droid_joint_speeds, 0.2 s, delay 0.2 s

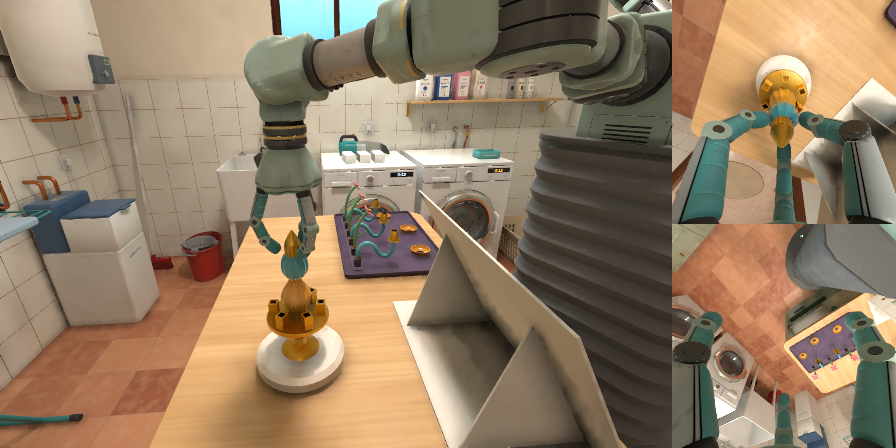R joints 130 30 -81 100 -104 141 115, 362 -125 570, 0 0 -100, 0 100 0, 142, tips 0 -82 147, 71 41 147, -71 41 147. L joints 74 111 -85 83 -113 97 -110, 172 727 232, -1 0 -100, 61 -79 -1, 39, tips 0 27 146, 24 -14 147, -23 -14 146. Torso joints 505. Base. Camera -266 885 452, 82 -44 -38, -48 -88 -2

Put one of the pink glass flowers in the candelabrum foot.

[0.00, 0.00, 0.00, 0.00, 0.00, 0.00, 0.00, 0.00, 0.000, 0.000, 0.000, 0.000, 0.000, 0.000, 0.000, 0.000, 0.000, -0.14, 0.07, 0.40, 0.16, -0.09, 0.26, 0.04, 0.69, 0.000, 0.000, 0.000, 0.005, -0.002, 0.000, 0.000, 0.000, 0.000, 0.000, 0.000, 0.000, 0.00]
